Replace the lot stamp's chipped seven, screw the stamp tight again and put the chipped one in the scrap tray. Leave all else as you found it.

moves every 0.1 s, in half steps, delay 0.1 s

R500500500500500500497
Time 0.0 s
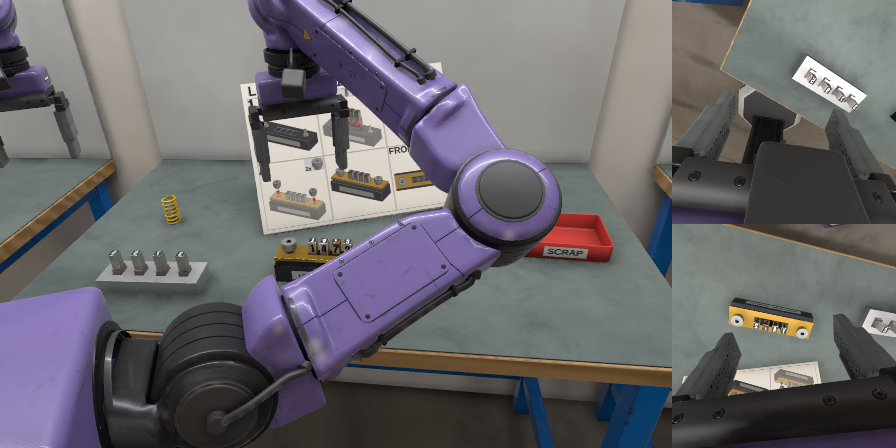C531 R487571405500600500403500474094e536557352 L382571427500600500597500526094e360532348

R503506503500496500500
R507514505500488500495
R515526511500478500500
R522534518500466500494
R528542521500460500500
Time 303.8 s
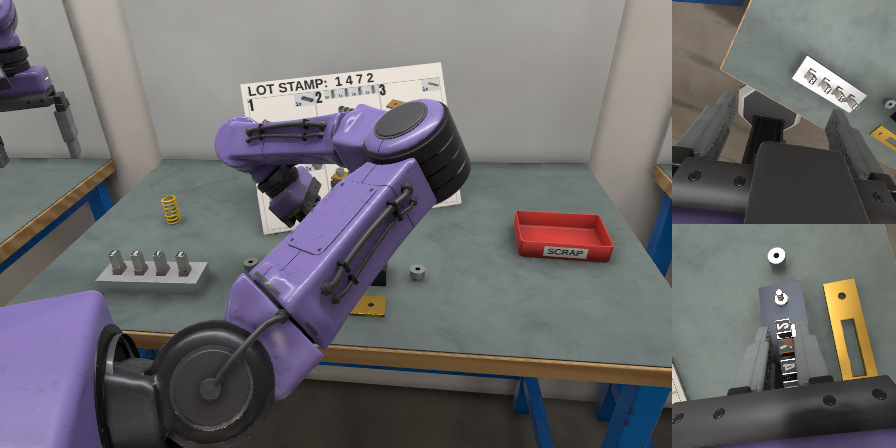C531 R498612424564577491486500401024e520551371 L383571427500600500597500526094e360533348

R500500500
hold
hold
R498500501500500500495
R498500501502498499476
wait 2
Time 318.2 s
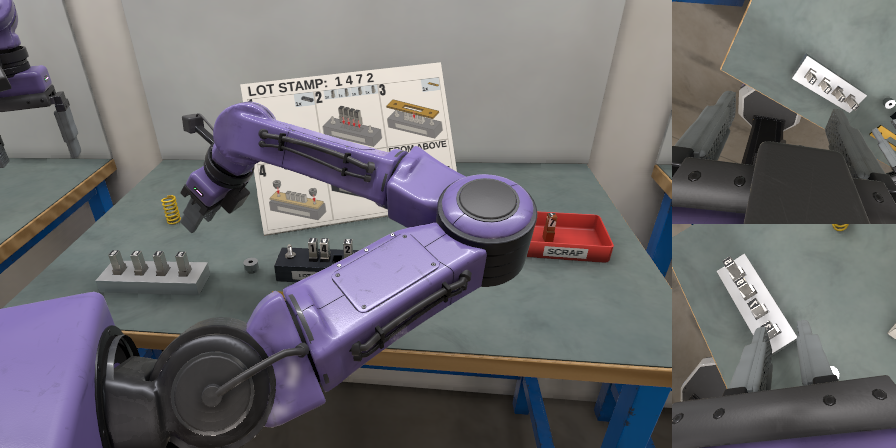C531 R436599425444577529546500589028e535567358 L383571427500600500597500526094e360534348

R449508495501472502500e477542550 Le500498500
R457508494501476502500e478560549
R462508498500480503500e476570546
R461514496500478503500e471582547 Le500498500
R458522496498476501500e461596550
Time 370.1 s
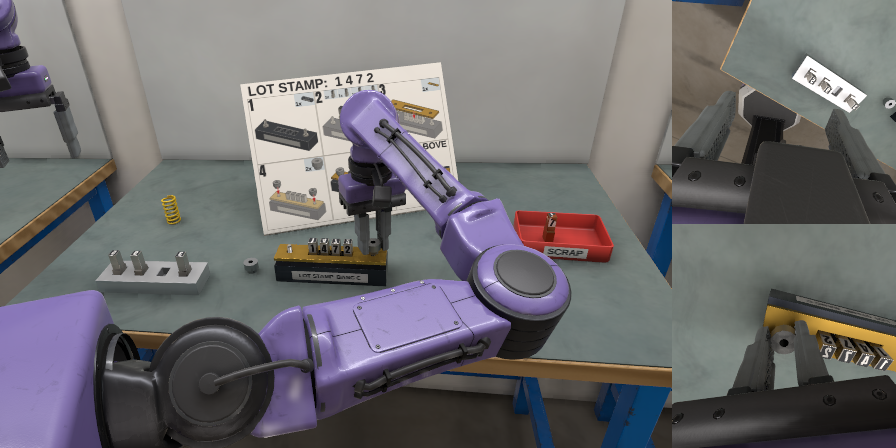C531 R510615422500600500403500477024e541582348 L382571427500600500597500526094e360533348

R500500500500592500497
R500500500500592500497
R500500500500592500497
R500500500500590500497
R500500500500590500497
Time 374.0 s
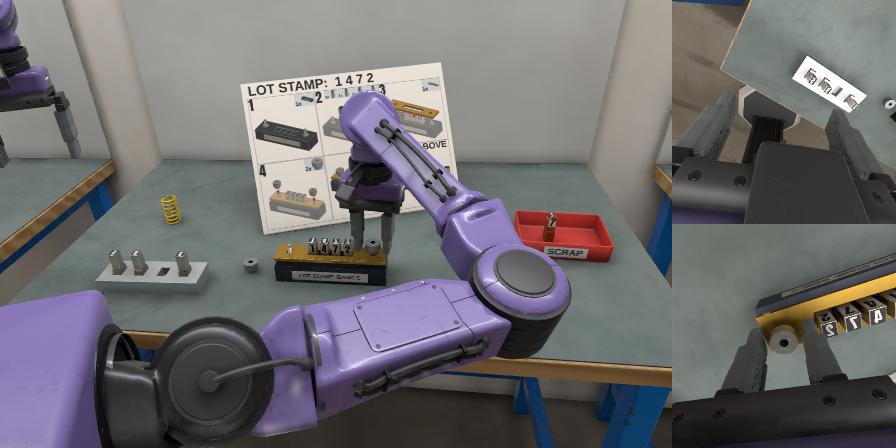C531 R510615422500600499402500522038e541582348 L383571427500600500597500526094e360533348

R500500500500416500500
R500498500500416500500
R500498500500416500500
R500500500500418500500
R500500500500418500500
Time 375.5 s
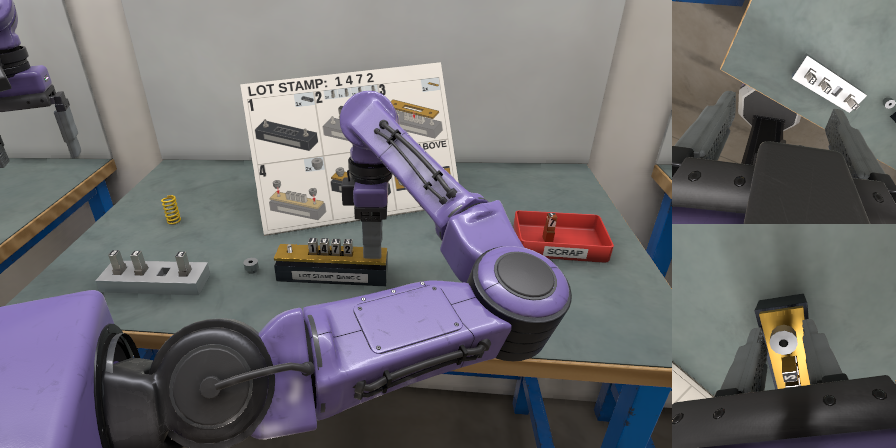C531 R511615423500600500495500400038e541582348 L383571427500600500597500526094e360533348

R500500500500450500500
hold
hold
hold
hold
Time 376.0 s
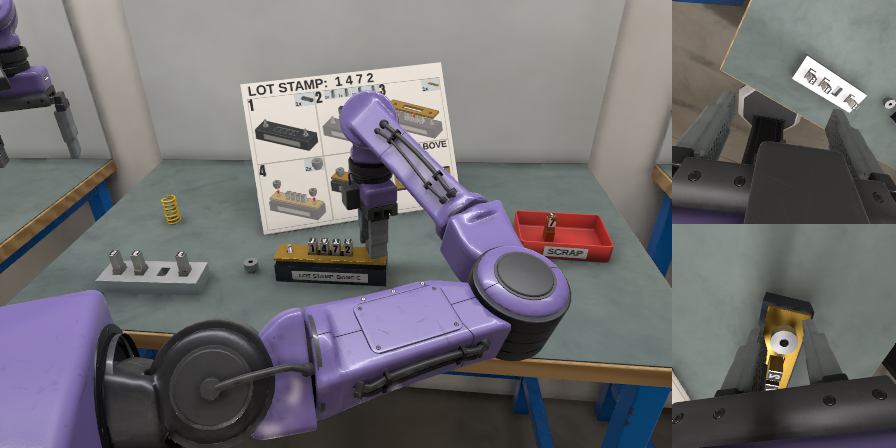C531 R511615423500600500528500404038e541582348 L383571427500600500597500526094e360533348

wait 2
R500500500500500500497
R500500500500500500497
R499500498500500500497
R499500498500500500497
R499498498500500500497
R500498500500500500497
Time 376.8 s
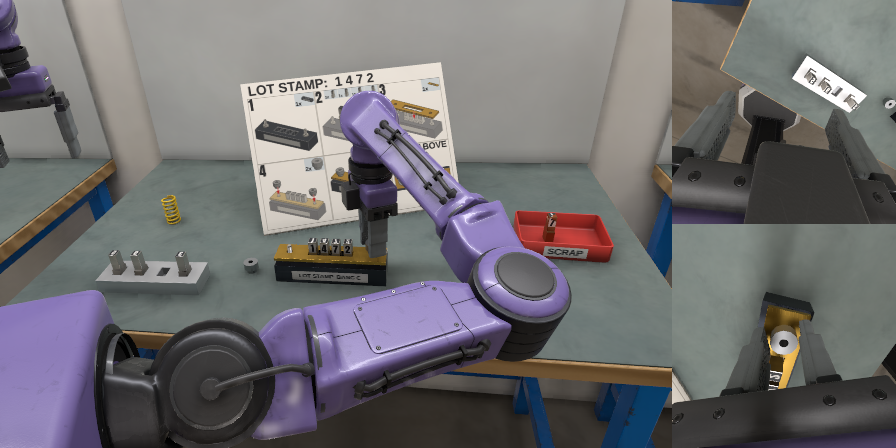C531 R510615423500600500529500404032e541582348 L383571427500600500597500526094e360533348

R500498500500500500497
R500500500502500499497
R500500500502500499497
R500500500500500500497
R500500500500500500497
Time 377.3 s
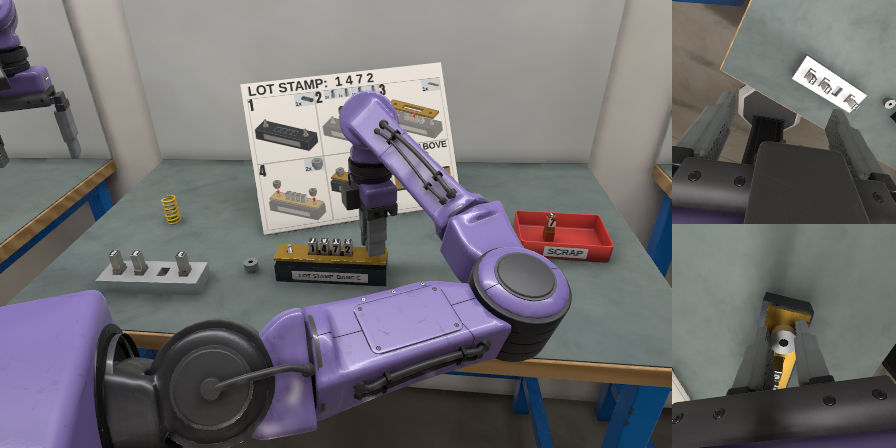C531 R511615423501600501529500404024e541583347 L383571427500600500597500526094e360533348

hold
R500500500500500500497
R500500500500500500497
R500500500500500500497
R500500500500500500497
R500500500500500500497
R500500500500500500497
R500500500500500500497
R500500500500500500497
R500500500500500500497
R500500500500500500497
R500500500500500500497
R500500500500500500497
R500500500500500500497
R500500500500500500497
R500500500500500500497
R500500500500500500497
R500500500500500500497
R500500500500500500497
R500500500500500500497
R500500500500500500497
R500500500500500500497
R500500500500502500497
R500500500500528500497
R500500500500560500497
R500500500500588500497
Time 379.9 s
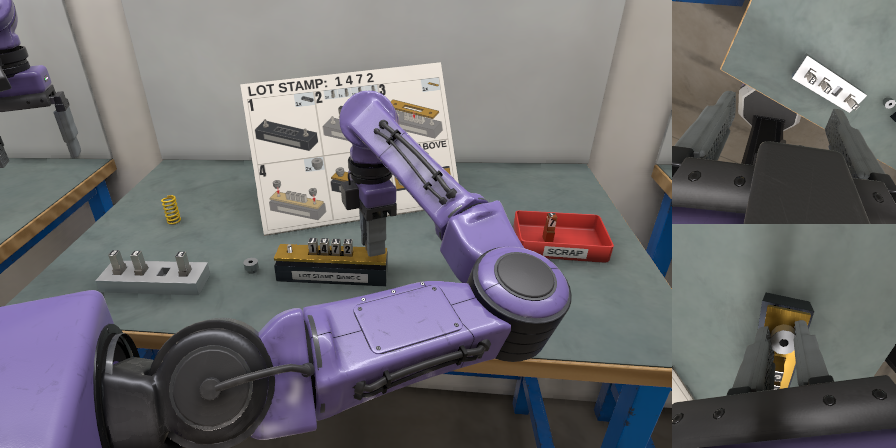C531 R511615423501600500522500402024e541582348 L382571427500600500597500526094e360533348

R500500500500600500500
R500500500500604500500
R500500500500606500500
R500500500500606500500
R500500500500606500500
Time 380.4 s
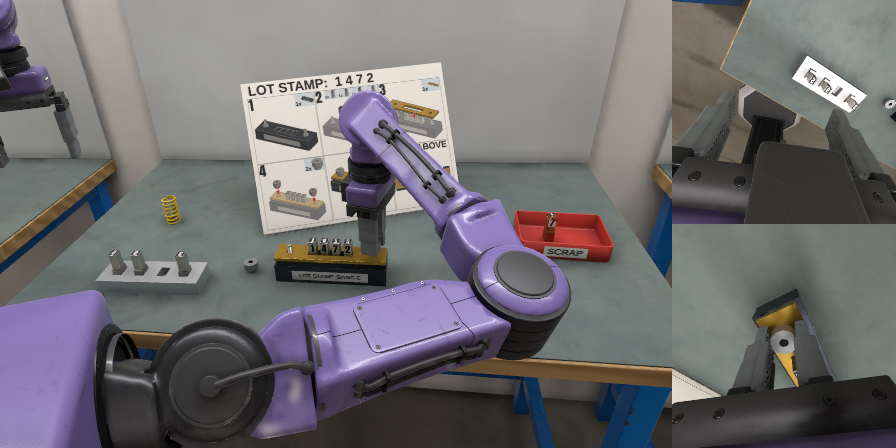C531 R511615423501600500454500411024e541582348 L382571427500600500597500526094e360533348

R500500500500606500500
R500500500500606500500
R500500500500608500500
R500500500500608500500
R500500500500608500500
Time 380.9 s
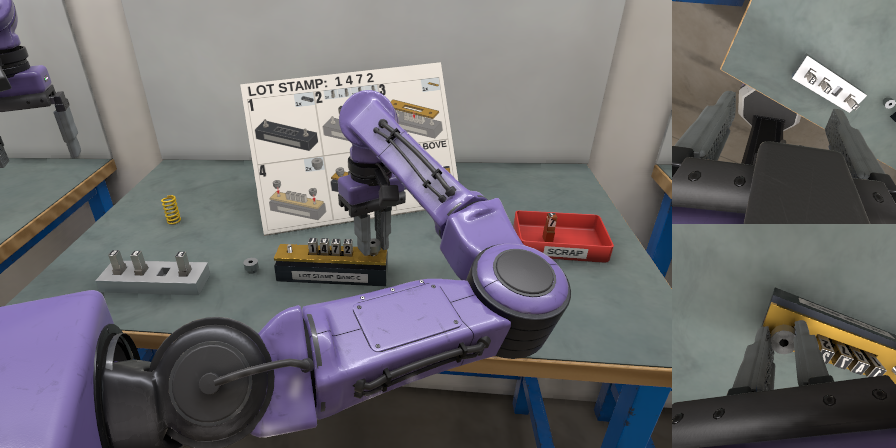C531 R510615422501600499406500466024e541582348 L382571427500600500597500526094e360533348

R499500498500606500500
R499500498500606500500
R499500498500606500500
R499500498500606500500
R499500498500606500500
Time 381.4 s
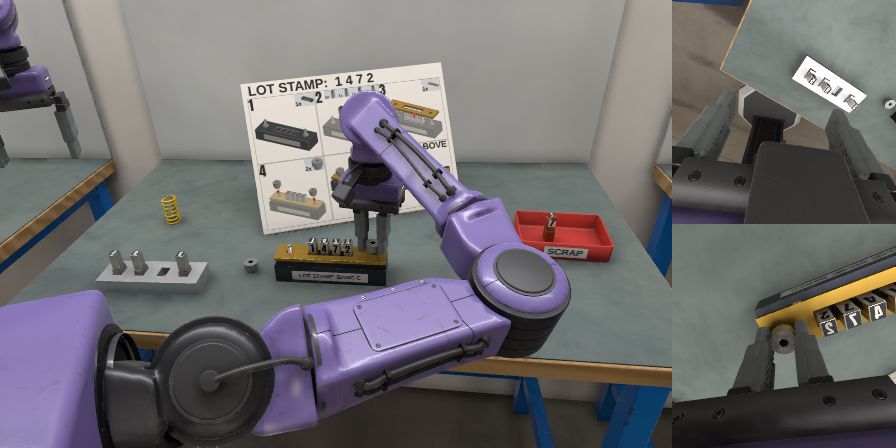C531 R510615422500600499408500539024e541582348 L383571427500600500597500526094e360533348

R500500500500606500500
R500500500500606500497
R500500500500604500497
R500500500500580500497
R500500500500548500497
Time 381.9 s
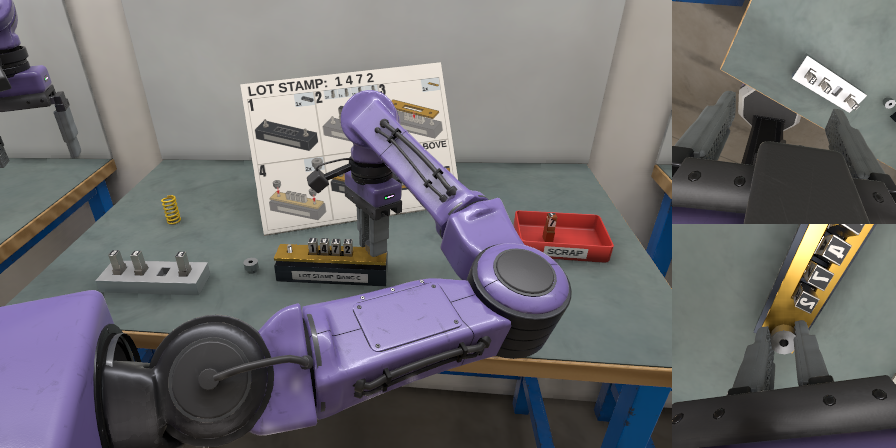C531 R510615422499600499458500591024e541582348 L383571427500600500597500526094e360533348

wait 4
R500500500502500499497
R500500500500500500497
hold
R500500500500500500500
hold
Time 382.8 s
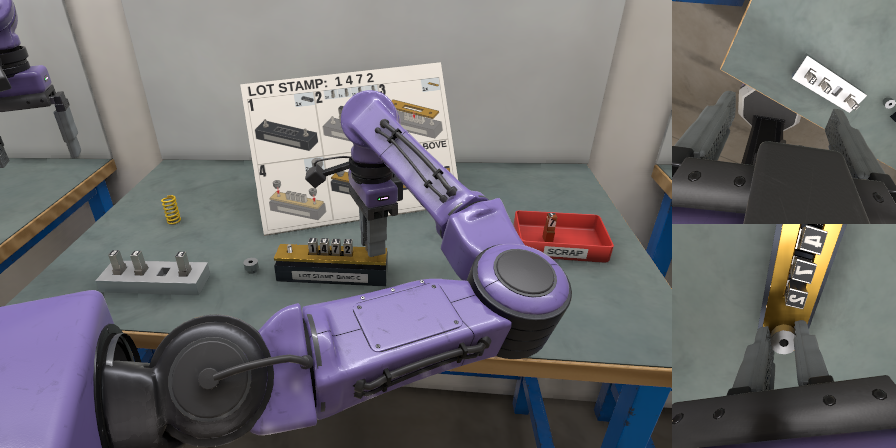C531 R510616423499600500472500596024e541582348 L382571427500600500597500526094e360533348

hold
R500500500500500500515
R500500500500500500513
hold
hold
hold
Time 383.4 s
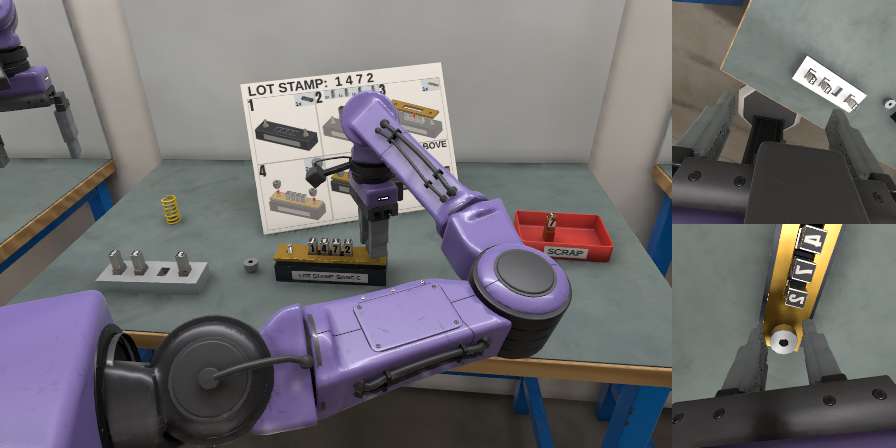C531 R510616423499600500472500596037e541582348 L383571427500600500597500526094e360533348

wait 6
R500500500500490500500
R500500500500466500500
R500500500500442500500
R499498498500426500500
R499498498500420500500
R499498498500418500500
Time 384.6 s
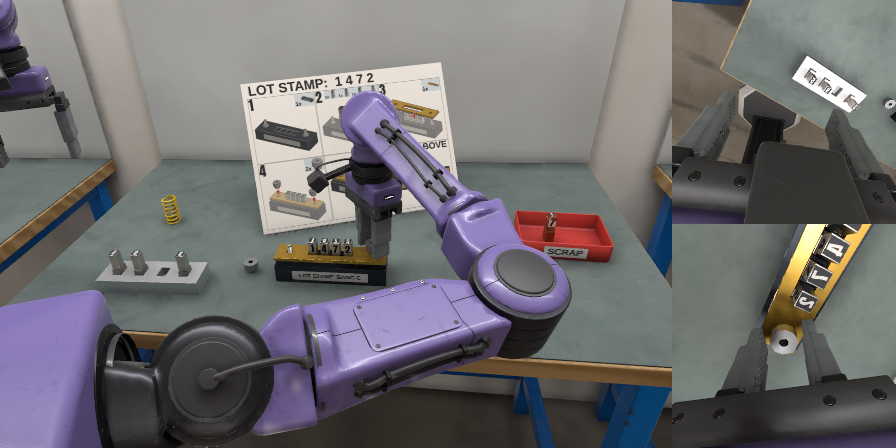C531 R510616423500600499449500586037e541582348 L383571427500600500597500526094e360533348

R500500500500418500500
R500500500500418500500
R500500500500418500500
R500500500500418500500
R500500500500418500500
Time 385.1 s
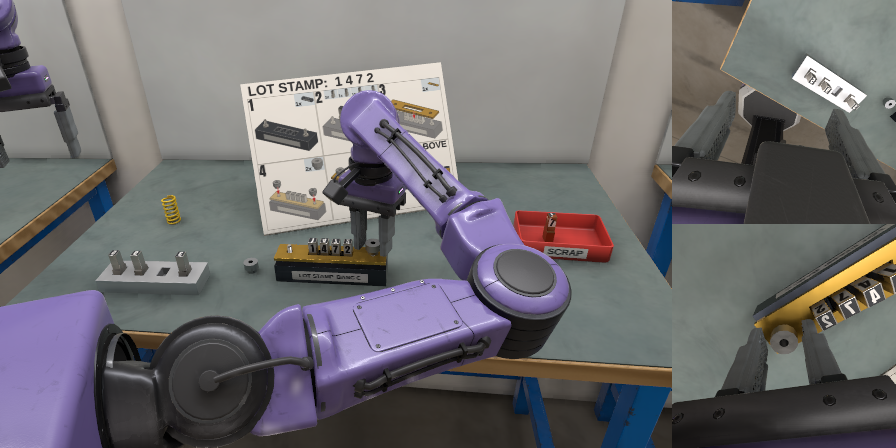C531 R510616422500600499410500544037e541582348 L383571427500600500597500526094e360533348

R500500500500418500500
R500500500500418500500
R500500500500416500500
R500498500500416500500
R500498500500416500500
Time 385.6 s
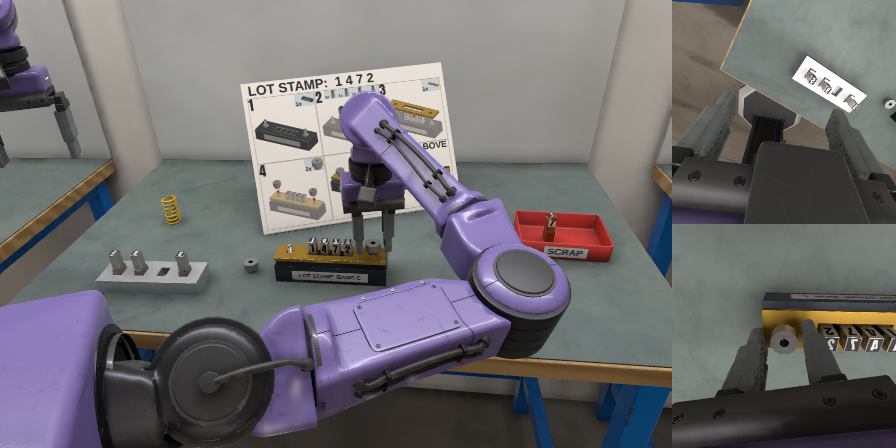C531 R511616422500600499401500487037e541582348 L383571427500600500597500526094e360533348

R499500498500418500500
R499500498500418500500
R499500498502418499500
R500500500502418499500
R500500500500418500500
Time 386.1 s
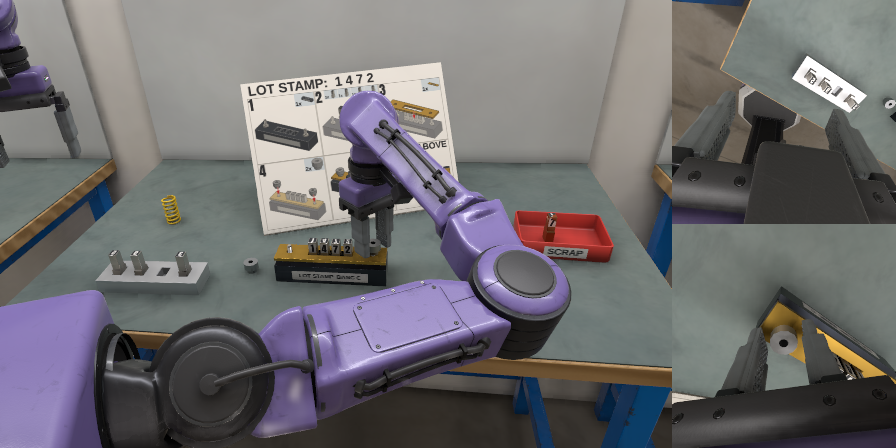C531 R511616422501600500424500435037e541582348 L383571427500600500597500526094e360533348

R500500500500418500500
R500500500500418500500
R498500501500418500500
R500500500500418500500
R500498500500418500500
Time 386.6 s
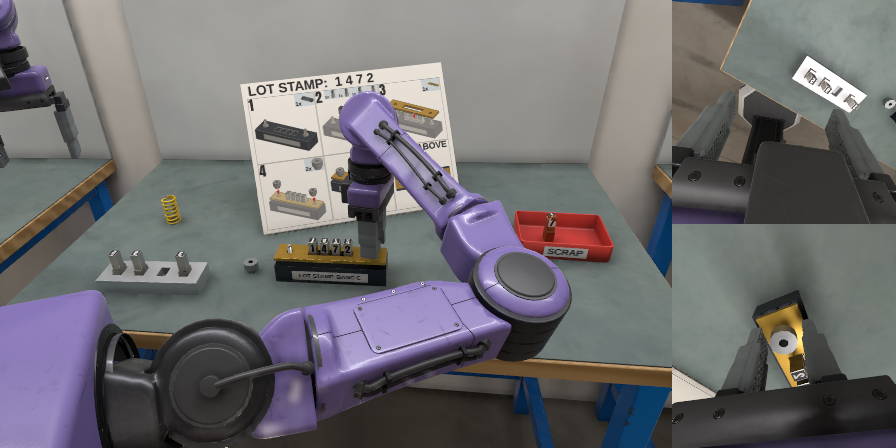C531 R510616423501600500472500404037e541582347 L383571427500600500597500526094e360533348

R500498500500416500500
R500498500500426500500
R500500500502450499500
hold
hold
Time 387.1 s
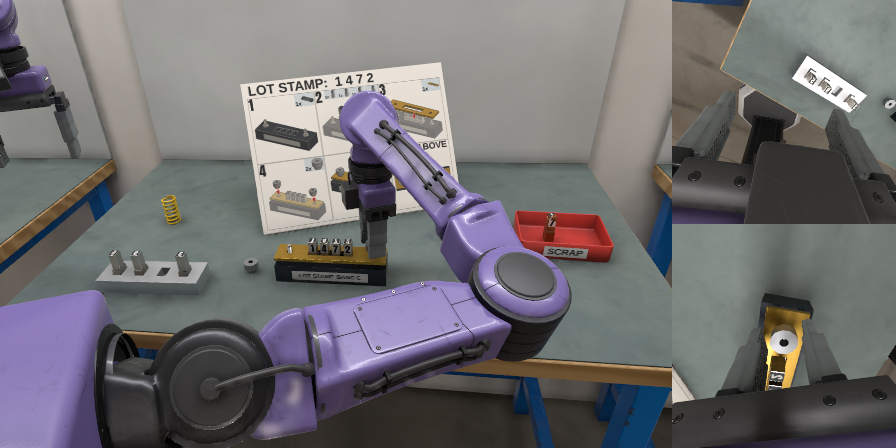C531 R511615423501600500525500403037e541582348 L383571427500600500597500526094e360533348

hold
hold
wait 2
R500500500500500500497
R500500500500500500497
R500500500500500500497
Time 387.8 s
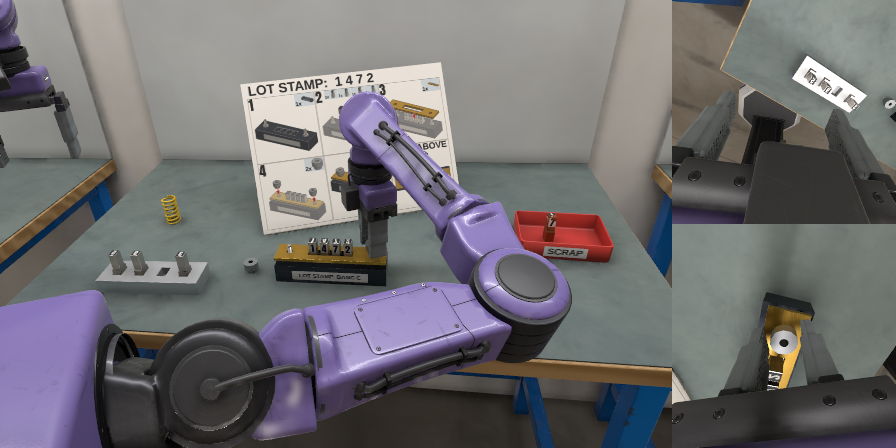C531 R511616423501600501529501404034e541583347 L383571427500600500597500526094e360533348

hold
R500498500500500500497
hold
R500500500500500500497
R500500500
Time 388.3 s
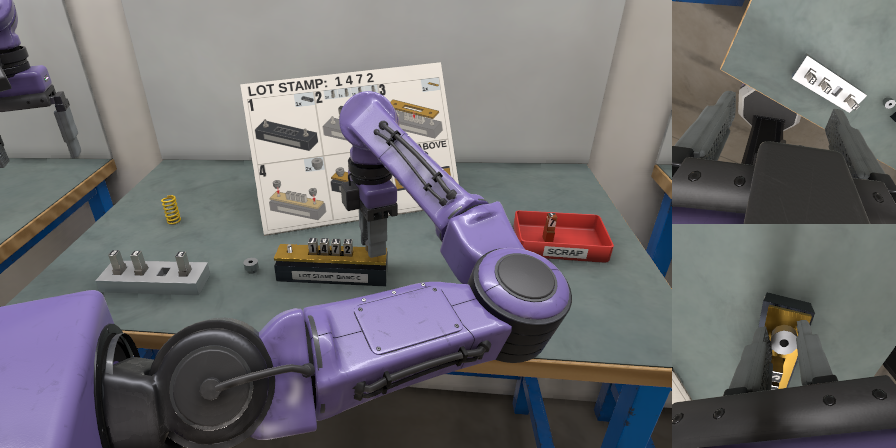C531 R511615423501600501529501404025e541583347 L383571427500600500597500526094e360533348

R500500500500500500497
hold
R500500500500500500497
R500500500500500500497
R500500500500500500497
R500500500500500500497
R500500500500500500497
R500500500500500500497
R500500500500500500497
R500500500500500500497
R500500500500500500497
R500500500500500500497
R500500500500500500497
R500500500500500500497
R500500500500500500497
R500500500500500500497
R500500500500500500497
R500500500500500500497
R500500500500500500497
R500500500500500500497
R500500500500500500497
R500500500500500500497
R500500500500500500497
R500500500500500500497
R500500500500500500497
R500500500500502500497
R500500500500528500497
R500500500500560500497
R500500500500588500497
R500500500500600500497
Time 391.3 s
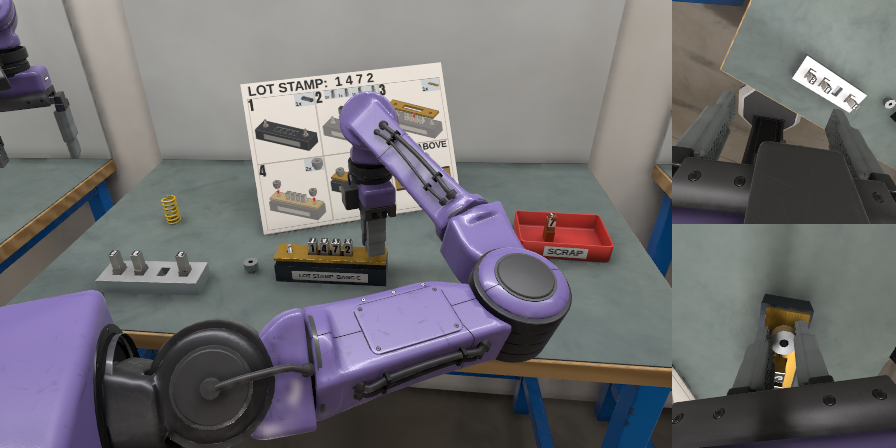C531 R511616423501600501517501401024e541583347 L382571427500600500597500526094e360533348

R500500500500604500497
R500500500500606500500
R500500500500606500500
R500500500500606500500
R500500500500606500500
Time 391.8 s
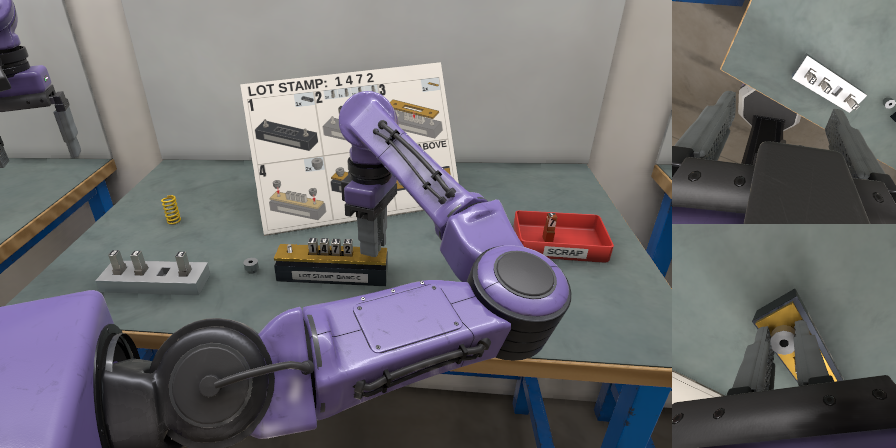C531 R511616423501600500448501415024e541582348 L382571427500600500597500526094e360533348

R500500500500608500500
R500500500500608500500
R500500500501608502500
R499500498501606502500
R500500500500606500500
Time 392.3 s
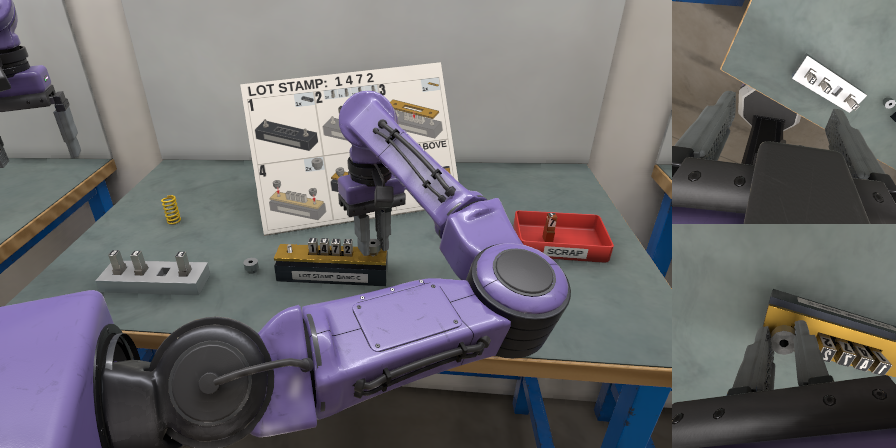C531 R511616422501600499404501474024e541582348 L382571427500600500597500526094e360533348

R500500500500606500500
R498500501500606500500
R497500500500606500500
R497500500500606500500
R499500498500606500500
